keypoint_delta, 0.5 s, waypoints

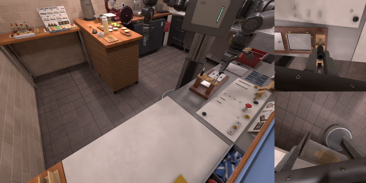R 78 394 1006, 0 100 0, 23 0 97, 110. L 588 449 662, 0 100 0, -88 0 -48, 16. Base. Camera 1580, 0 71 70, 100 0 0

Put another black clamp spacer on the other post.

R500500500 L500508499514499507485499492 B500500500
